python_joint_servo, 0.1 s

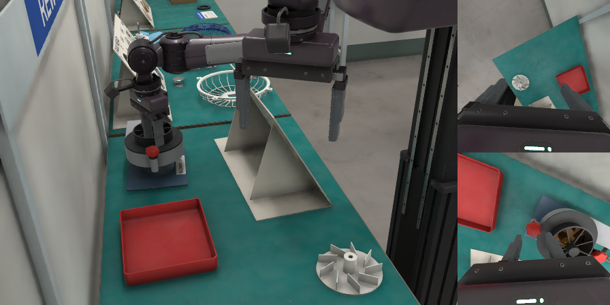R joints 8 2 14 83 -10 -92 154, 484 -315 930, -1 0 -100, 37 -93 0, 46. L joints 130 62 -124 136 -79 14 -145, 344 237 1208, 0 0 -100, 82 -57 0, 110. Torso joints 946. Base. Camera 562 795 1514, -20 -84 -50, -97 26 -4
right.servo_j([0.135, 0.029, 0.252, 1.457, -0.173, -1.598, 2.682])
right.gripper.move(0.046)
left.servo_j([2.272, 1.084, -2.159, 2.377, -1.379, 0.244, -2.529])
left.gripper.move(0.110)
torso.move(0.946)
base.move(0.000, 0.000, 0.000)

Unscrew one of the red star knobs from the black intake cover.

right.servo_j([0.134, 0.030, 0.247, 1.458, -0.169, -1.595, 2.689])
